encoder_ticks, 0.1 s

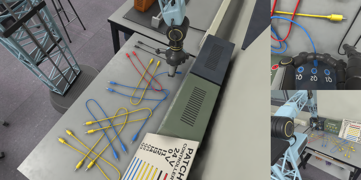R joints -7 75 -3 78 6 15 -87, 857 61 42, 21 0 -98, 3 100 0, 0, tips 0 -12 159, 30 95 176, 0 6 161, -30 95 176. Torso joints 855. Camera 811 -469 712, -15 44 -89, 93 37 3
1968,2900,2010,2937,2119,2219,1053,0,0,-12,159,30,95,176,0,6,161,-30,95,176,855

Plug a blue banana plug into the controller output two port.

1972,2902,2011,2928,2117,2225,1051,1,0,3,149,30,94,176,0,-17,144,-30,95,176,855
